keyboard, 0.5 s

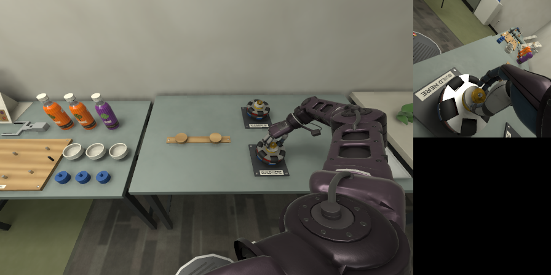R 278 585 449, 0 100 0, -99 0 -15, 36, tips 12 15 105, 20 63 105, 5 64 105, -8 34 55, -18 33 50. Base. Head -31 50. Camera 689, 0 77 64, 100 0 0

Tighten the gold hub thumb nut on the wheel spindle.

> a1 s1 e15 x26 thumb 0 5 0 index 0 -8 0 middle 0 -8 0
